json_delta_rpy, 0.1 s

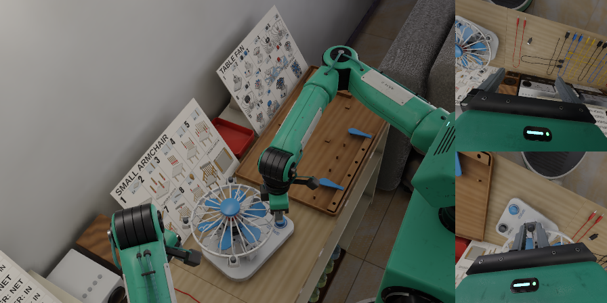R 460 -43 196, 0 1 -100, -49 87 1, 22. L 537 335 428, 0 0 -100, 0 100 0, 110. Base. Camera 140 598 1322, 37 -53 -76, -87 -47 -10

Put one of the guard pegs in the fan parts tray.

{}
